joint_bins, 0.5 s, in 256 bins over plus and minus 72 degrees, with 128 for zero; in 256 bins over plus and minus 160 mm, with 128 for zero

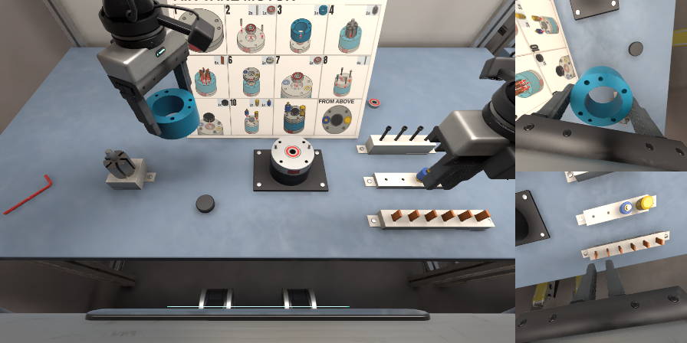R joints 102 80 -99 139 -87 91 59, 286 -276 136, 0 -1 -100, 0 -100 1, 17. L joints 103 41 -98 109 -81 88 -48, 412 149 163, 0 1 -100, -91 42 1, 85. Torso joints 377. Base. Head 0 57. Camera 110 0 436, 54 0 -84, 0 -100 0

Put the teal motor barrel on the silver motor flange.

128 128 128 128 127 128 128 39 127 97 129 117 130 124 169 173 130 128 128 128 128 128
